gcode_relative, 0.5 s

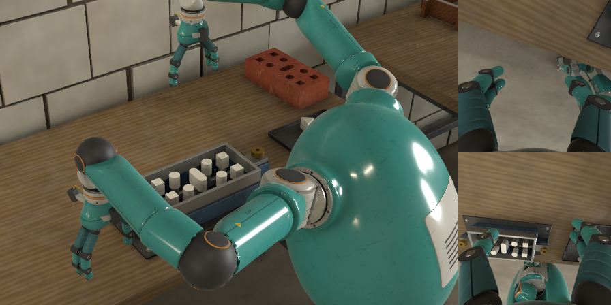R 519 -141 1101, 0 0 -100, -24 -97 0, 120, tips 0 -69 145, 12 68 146, -12 68 147. L 347 459 1028, -1 0 -100, -15 -99 0, 99, tips 0 59 145, 12 -57 147, -12 -57 147. Base. Camera -391 1312 2059, 39 -72 -58, -87 -49 2

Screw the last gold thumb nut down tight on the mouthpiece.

T1 G91 G1 X6.6 Y-68.1 Z0.5 A0.0 B-0.1 C9.0 S119.8
T2 G91 G1 X0.0 Y0.0 Z0.0 A0.0 B0.0 C0.0 S99.5
